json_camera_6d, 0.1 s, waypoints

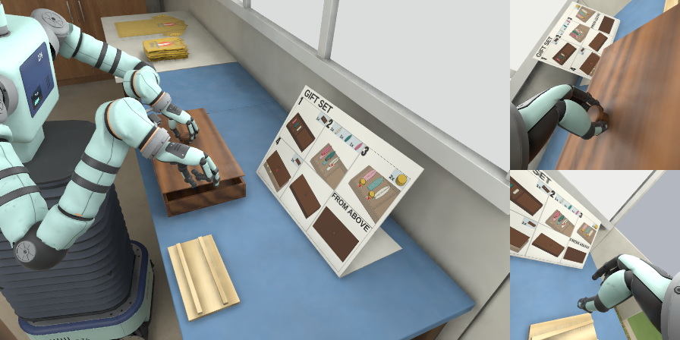R -107 26 730, 27 74 62, 93 -2 -37, 26, tips 12 13 105, 13 66 105, 5 37 62. L -208 -95 1053, 8 73 68, -98 -5 17, 14, tips 13 -25 104, 20 -52 105, 4 -51 104. Base. Camera 677, 2 -79 -62
{"right": {"position": [-0.107, 0.026, 0.730], "rotation": [0.259, -0.673, 0.693, 0.929, -0.024, -0.370], "gripper": 0.026, "thumb": [0.012, 0.013, 0.105], "index": [0.013, 0.066, 0.105], "middle": [0.005, 0.037, 0.062]}, "left": {"position": [-0.208, -0.095, 1.053], "rotation": [-0.158, 0.680, -0.716, -0.984, -0.050, 0.170], "gripper": 0.014, "thumb": [0.013, -0.025, 0.104], "index": [0.020, -0.052, 0.105], "middle": [0.004, -0.051, 0.104]}, "base": [0.000, 0.000, 0.000]}

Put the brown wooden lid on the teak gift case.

{"right": {"position": [-0.107, 0.026, 0.730], "rotation": [0.259, -0.668, 0.697, 0.929, -0.024, -0.369], "gripper": 0.026, "thumb": [0.013, 0.013, 0.105], "index": [0.012, 0.066, 0.105], "middle": [0.005, 0.037, 0.062]}, "left": {"position": [-0.208, -0.093, 1.056], "rotation": [-0.158, 0.679, -0.717, -0.984, -0.049, 0.171], "gripper": 0.001, "thumb": [0.015, -0.047, 0.096], "index": [0.018, -0.040, 0.100], "middle": [0.004, -0.041, 0.100]}, "base": [0.000, 0.000, 0.000]}
